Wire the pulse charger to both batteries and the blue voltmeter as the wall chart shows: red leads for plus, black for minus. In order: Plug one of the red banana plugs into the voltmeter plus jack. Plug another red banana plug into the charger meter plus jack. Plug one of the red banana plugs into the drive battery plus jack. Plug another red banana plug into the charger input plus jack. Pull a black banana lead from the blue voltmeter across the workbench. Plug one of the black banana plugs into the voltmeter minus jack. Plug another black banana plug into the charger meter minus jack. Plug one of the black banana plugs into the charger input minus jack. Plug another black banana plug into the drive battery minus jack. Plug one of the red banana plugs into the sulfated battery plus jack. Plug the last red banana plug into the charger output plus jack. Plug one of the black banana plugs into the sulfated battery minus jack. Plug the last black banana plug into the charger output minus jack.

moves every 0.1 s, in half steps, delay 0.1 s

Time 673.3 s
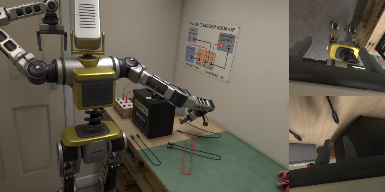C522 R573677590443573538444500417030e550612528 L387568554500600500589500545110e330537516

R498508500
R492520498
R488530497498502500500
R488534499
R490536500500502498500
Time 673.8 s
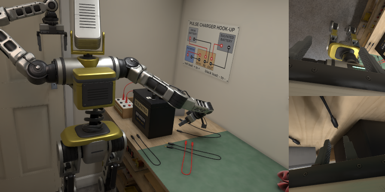C522 R571681590443573538443500418030e549613528 L387568554500600500589500545110e330537516

R494538501500502498500
R496536501
R496534501
R498528502
R498520502
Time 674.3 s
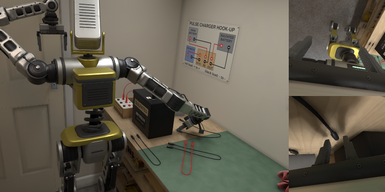C522 R569691590444573539443500418030e547619531 L387568554500600500589500545110e330537516

R500512500
R500504500
hold
hold
R500500498500500500470
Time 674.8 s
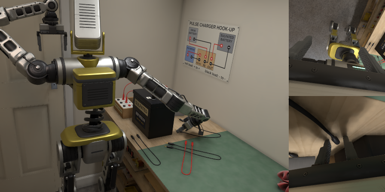C522 R569693591444573539443500418030e547620532 L387568554500600500589500545110e330537516

hold
R500500500
hold
hold
hold
R502474498
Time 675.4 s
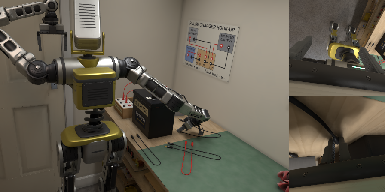C522 R569693590444573539443500418011e547620532 L387568554500600500589500545110e330537516

R507448497
R509432498497498497500e516444475
R511428505495496493500e526422483
R518434519493490484500e530416503
R525446534489486477500
